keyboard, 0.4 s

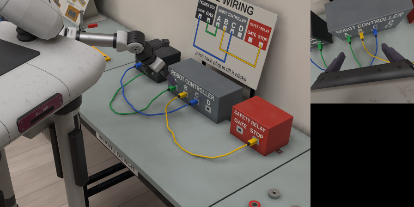R 37 884 1577, 47 82 33, 58 0 -82, 110. Base. Camera 1049, 0 54 84, 100 0 0

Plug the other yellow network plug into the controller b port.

esc
